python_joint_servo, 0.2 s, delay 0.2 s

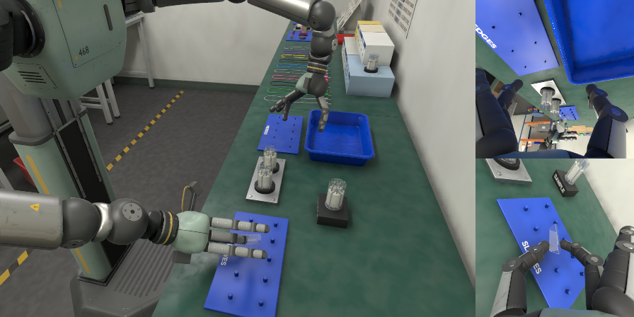R joints 60 78 -103 117 5 -12 116, 543 -261 60, 70 46 -55, 72 -39 58, 15, tips 0 -17 145, 23 99 133, 0 15 147, -23 95 135. L joints 95 24 -115 53 -70 39 -81, 643 201 106, -15 -34 -93, 92 -39 0, 105, tips 0 62 145, 23 -102 129, 0 -61 147, -23 -102 129. Torso joints 735. Base. Camera 664 -664 568, -21 79 -58, 97 24 -3
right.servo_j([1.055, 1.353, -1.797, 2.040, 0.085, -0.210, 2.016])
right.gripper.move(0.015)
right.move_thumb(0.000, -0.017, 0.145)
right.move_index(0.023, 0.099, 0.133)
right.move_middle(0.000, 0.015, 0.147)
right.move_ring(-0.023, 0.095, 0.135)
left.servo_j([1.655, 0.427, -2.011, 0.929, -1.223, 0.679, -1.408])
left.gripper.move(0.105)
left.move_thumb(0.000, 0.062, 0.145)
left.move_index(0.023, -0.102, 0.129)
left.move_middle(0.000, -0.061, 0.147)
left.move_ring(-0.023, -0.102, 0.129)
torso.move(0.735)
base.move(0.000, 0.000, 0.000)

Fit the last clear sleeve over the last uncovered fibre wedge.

right.servo_j([1.161, 1.335, -1.747, 2.071, -0.188, -0.290, 2.048])
right.gripper.move(0.000)
right.move_thumb(0.000, -0.015, 0.144)
right.move_index(0.023, 0.099, 0.132)
right.move_middle(0.000, 0.012, 0.145)
right.move_ring(-0.023, 0.099, 0.132)
left.gripper.move(0.106)
left.move_thumb(0.000, 0.063, 0.145)
